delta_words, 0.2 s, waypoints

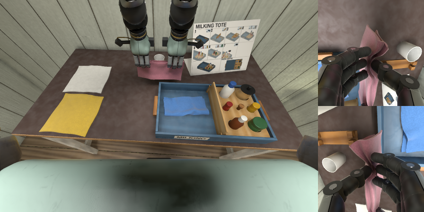R 72 347 460, 2 97 26, -6 26 -96, 5, tips 0 -8 143, 23 9 145, 0 15 147, -23 8 145. L -71 350 470, 1 97 26, 6 -26 96, 5, tips 0 9 143, 23 -9 145, 0 -14 146, -23 -10 145. Base. Head 0 58. Camera 1367, 0 85 53, 100 0 0

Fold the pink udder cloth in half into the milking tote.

R right 1 down 1 away 1 close 5t500506498i500499500m500493498r500500499 L right 1 away 1 close 5t500494497i500502499m500505498r500502499 B469450500
